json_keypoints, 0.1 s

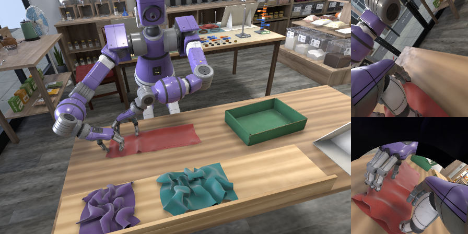R 522 -280 39, 0 20 -98, 0 98 20, 45, tips 15 17 125, 21 77 126, 4 76 126, -13 77 122. L 425 -220 31, 19 -13 -97, 34 94 -6, 77, tips 15 -1 124, 21 -92 126, 4 -93 125, -13 -93 122. Base. Camera 1267 -126 658, -81 14 -57, 22 97 -7
{"right": {"points": [522.2, -304.2, 156.9, 522.1, -311.7, 32.8, 522.2, -248.1, 45.9], "thumb": [15.2, 16.8, 124.7], "index": [21.0, 77.0, 125.6], "middle": [3.9, 76.5, 125.6], "ring": [-12.8, 77.4, 121.6]}, "left": {"points": [402.8, -204.6, 148.0, 441.5, -174.6, 28.3, 408.9, -265.5, 34.1], "thumb": [15.0, -0.8, 124.1], "index": [21.2, -92.4, 125.6], "middle": [3.9, -92.8, 125.2], "ring": [-12.8, -93.0, 121.9]}, "base": [0.0, 0.0, 0.000]}

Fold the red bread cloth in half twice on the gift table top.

{"right": {"points": [521.2, -315.1, 155.0, 521.0, -317.7, 30.8, 521.0, -255.2, 46.2], "thumb": [15.2, 17.8, 124.7], "index": [21.0, 76.1, 125.6], "middle": [3.9, 76.4, 125.7], "ring": [-12.8, 77.2, 121.5]}, "left": {"points": [413.1, -170.2, 150.6, 438.6, -132.1, 29.6, 417.6, -226.7, 34.2], "thumb": [14.8, -0.7, 124.0], "index": [21.2, -92.6, 125.5], "middle": [4.0, -92.8, 125.9], "ring": [-12.8, -92.8, 121.9]}, "base": [0.0, -0.1, 0.000]}
